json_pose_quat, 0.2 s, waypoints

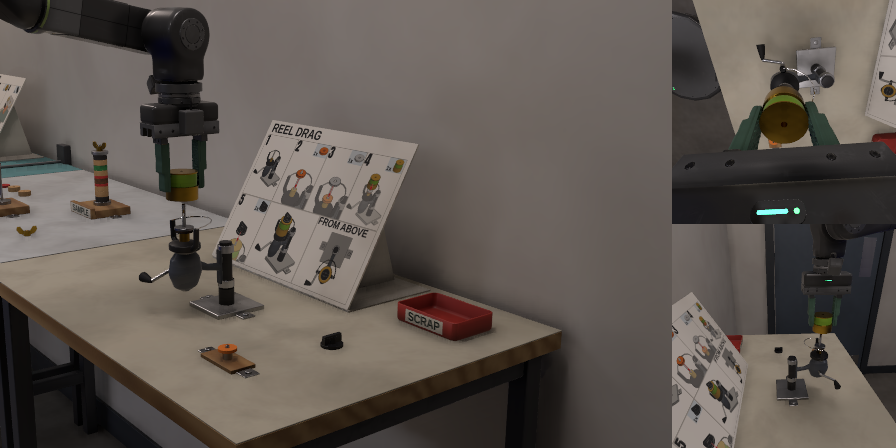R 618 228 220, 0 0 -100, 95 31 0, 48. Camera 364 -1087 469, 35 91 -23, 93 -36 1
{"arm": {"position": [0.618, 0.228, 0.220], "rotation": [0.001, 0.586, 0.810, -0.001], "gripper": 0.048}}

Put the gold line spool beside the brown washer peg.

{"arm": {"position": [0.619, 0.228, 0.225], "gripper": 0.041}}
